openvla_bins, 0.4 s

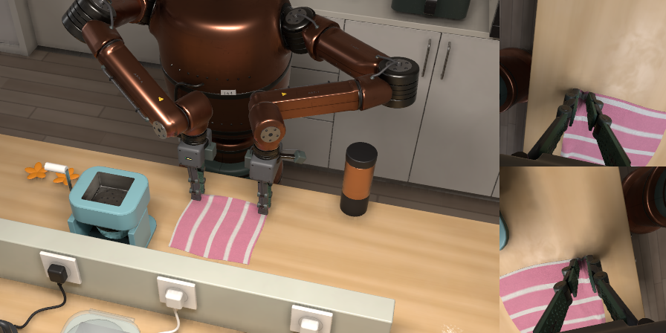R -136 62 1808, -1 74 68, 28 -65 71, 17. L 39 97 1772, -1 73 68, -28 65 -70, 17. Camera 1299, 1 -73 -68

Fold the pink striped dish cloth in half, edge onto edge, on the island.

126 131 125 127 128 128 11 127 132 126 128 128 128 12
